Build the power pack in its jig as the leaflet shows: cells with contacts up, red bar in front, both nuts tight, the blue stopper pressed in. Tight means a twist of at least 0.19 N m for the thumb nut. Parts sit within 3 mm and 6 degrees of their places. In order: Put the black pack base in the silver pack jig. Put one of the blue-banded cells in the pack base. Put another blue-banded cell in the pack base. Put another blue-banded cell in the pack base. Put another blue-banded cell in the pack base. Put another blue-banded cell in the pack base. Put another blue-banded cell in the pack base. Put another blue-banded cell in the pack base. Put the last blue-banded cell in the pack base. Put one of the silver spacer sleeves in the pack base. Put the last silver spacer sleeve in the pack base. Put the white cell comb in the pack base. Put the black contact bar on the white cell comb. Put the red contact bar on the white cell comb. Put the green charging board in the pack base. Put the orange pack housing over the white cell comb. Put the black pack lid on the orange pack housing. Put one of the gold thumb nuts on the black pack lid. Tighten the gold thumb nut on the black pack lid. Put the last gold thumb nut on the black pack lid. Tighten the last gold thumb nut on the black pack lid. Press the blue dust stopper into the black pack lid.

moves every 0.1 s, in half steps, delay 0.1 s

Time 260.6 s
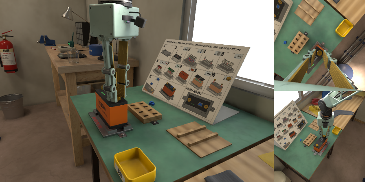C520 R482543378501600503453503412034e398378364

R500500500500448500500
R500500500500462500500
R500500500500478500500
hold
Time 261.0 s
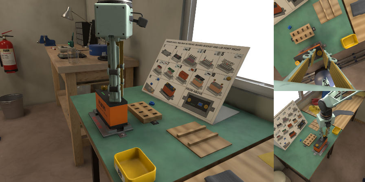C520 R483543378500600503492503400034e398378364

hold
hold
R500500500500500500483
hold
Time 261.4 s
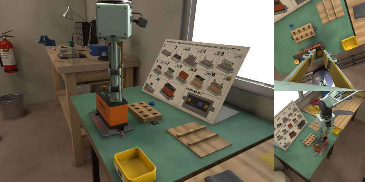C520 R483543378500600503495503400034e398379364

hold
hold
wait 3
R500500500500500500490
hold
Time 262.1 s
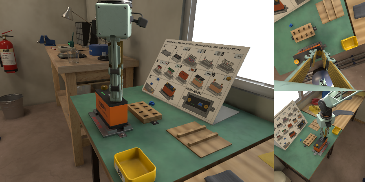C520 R483544378499600503496503400024e398379364

hold
hold
hold
R500500500500514500500
R500500500500528500500
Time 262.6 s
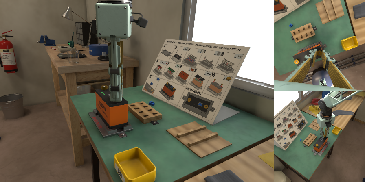C520 R483544378500600503495503400023e398378364

R500500500500544500500
R500500500500558500500
R500500500500570500500
R500500500500578500500
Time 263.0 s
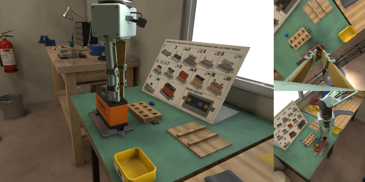C520 R482544378501600503459503409023e398378364

R500500500500580500500
R500500500500582500500
R500500500500582500500
R500500500500582500500
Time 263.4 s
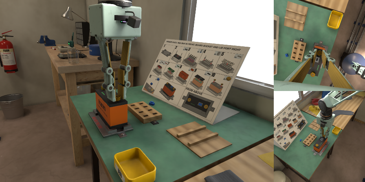C520 R481544379502600502415503448023e398378364

R500500500500582500500
R500500500500582500500
R500500500500582500500
R500500500500584500500
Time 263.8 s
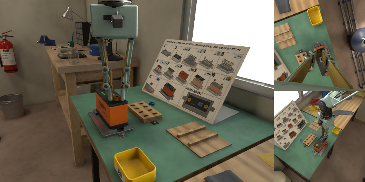C520 R481544380503600500400503507023e398378364

R500500500500584500500
R500500500500582500500
R500500500500582500500
R500500500500582500500
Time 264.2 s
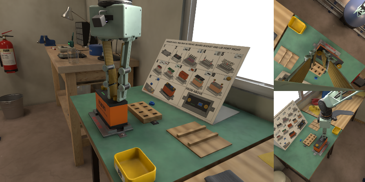C520 R481544381503600498423503563023e398379364

R500500500500582500500
R500500500500582500500
R500500500500582500500
R500500500500582500500
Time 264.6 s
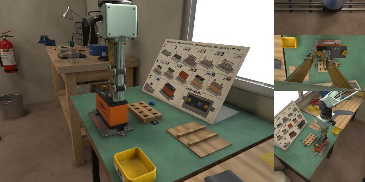C520 R482544381501600497474503596023e398379364

R500500500500582500500
R500500500500584500500
R501500502500582500500
R499500503500582500500
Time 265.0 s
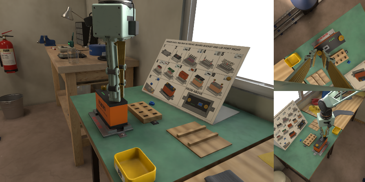C520 R483544381499600497535503594023e398379364

R498500501500582500500
R498498501500582500500
R500498500500582500500
R500498500500582500500
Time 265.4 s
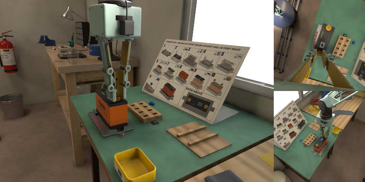C520 R484544381498600497582503557023e398379364

R500498500502582499500
R500498500502582499500
R500498500500584500500
R500498500500584500500
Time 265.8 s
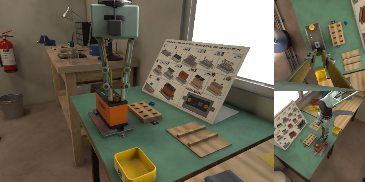C520 R484544380497600499600503499023e398378364

R498498501500582500500
R498498501500582500500
R499498503500582500500
R500500500500576500500
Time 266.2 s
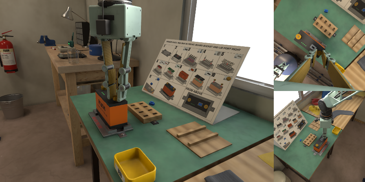C520 R484544379497600501581503441023e398378364

R500500500500568500500
R500500500500556500500
R500498500500542500500
R500498500500526500500
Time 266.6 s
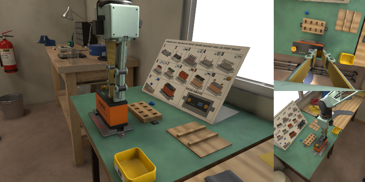C520 R483544378498600502545503411023e398379364

hold
hold
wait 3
R500496500
hold
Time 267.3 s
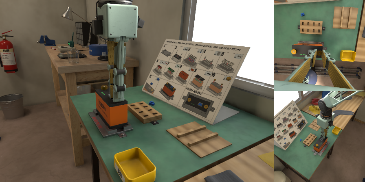C520 R483544378498600503538503408023e399379364

hold
R500496500500500500514
R500498500500500500510
hold
R500498500
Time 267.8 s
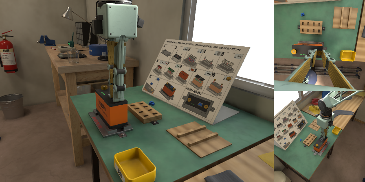C520 R483544378498600502538503408023e398379364

hold
hold
hold
hold
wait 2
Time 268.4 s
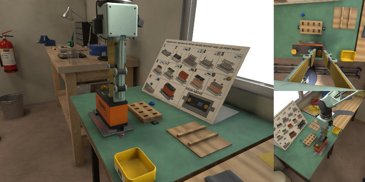C520 R483543378498600502538503408034e398378364

hold
R500502500
hold
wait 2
R500500500500486500500
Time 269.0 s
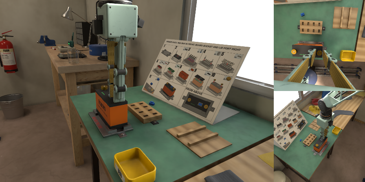C520 R483544378498600502538503408034e398379364

R500500500500472500500
R500500500500456500500
R500500500500442500500
R500500500500430500500
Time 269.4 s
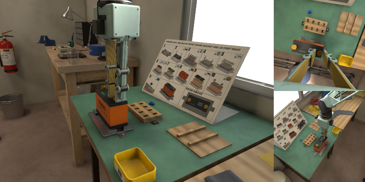C520 R484544379498600502560503420034e398379364

R500500500500422500500
R500500500500418500500
R500500500500418500500
R500500500500418500500
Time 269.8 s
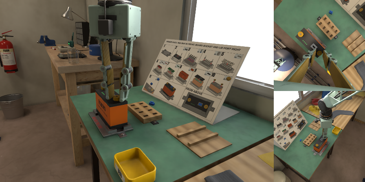C520 R484544380497600500594503466034e398378364

R500500500501416502500
R500500500501416502500
R500500500500416500500
R500498500500418500500
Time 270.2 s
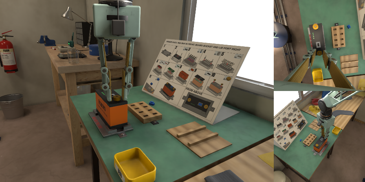C520 R484544381497600499596503527034e398379364

R500498500500418500500
R500500500500418500500
R500500500500418500500
R500500500500418500500
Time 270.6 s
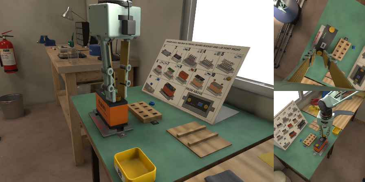C520 R483543381499600497563503578034e398378364

R500500500500416500500
R500500500500416500500
R500500500500418500500
R500500500500418500500
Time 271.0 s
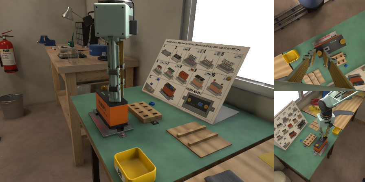C520 R482543382501600497506503600034e398378364

R500500500500416500500
R500500500500418500500
R500500500500418500500
R500500500500418500500
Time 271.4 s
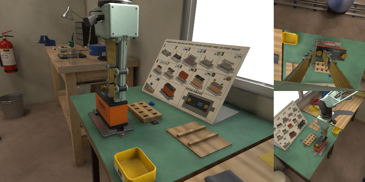C520 R481543381502600498447503585034e398378364

R500500500500418500500
R500500500500418500500
R500500500500416500500
R502500499500416500500
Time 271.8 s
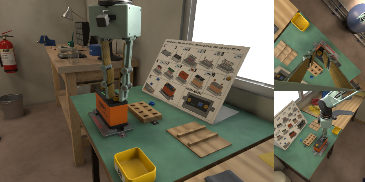C520 R481543380503600500408503538034e398378364

R502500499500418500500
R500500500500418500500
R498500501500416500500
R498500501500418500500
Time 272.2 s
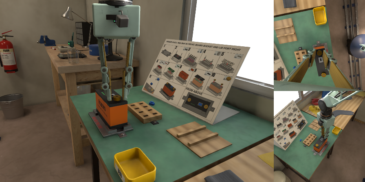C520 R481543379503600501403503477034e398379364

R500500500500418500500
R500500500500418500500
R500500500500418500500
R500500500500418500500
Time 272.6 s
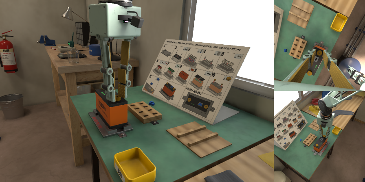C520 R482543378501600503434503425034e398379364

R500500500500424500500
R498500501500432500500
R498500501500446500500
R500500500500462500500
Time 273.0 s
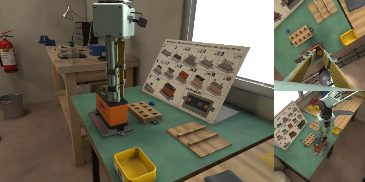C520 R482543378500600503482503402034e398378364

R502502499500478500500
hold
R500500500
hold
